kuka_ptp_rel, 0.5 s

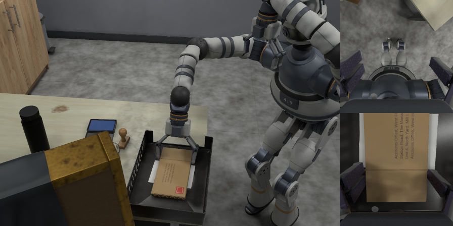R joints 130 20 67 66 -70 -57 0, 610 -79 20, 28 25 -93, 66 -75 0, 113. L joints 165 4 100 76 -43 -110 85, 280 -29 330, 0 0 -100, 0 -100 0, 120. Torso joints 350. Camera 1213 643 962, -49 -62 -61, -78 62 0

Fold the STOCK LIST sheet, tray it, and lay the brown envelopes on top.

R: PTP_REL {A1 -0.06, A2 -0.09, A3 0.00, A4 -0.25, A5 0.10, A6 -0.09, A7 -0.20}
R: GRIP(120.0)
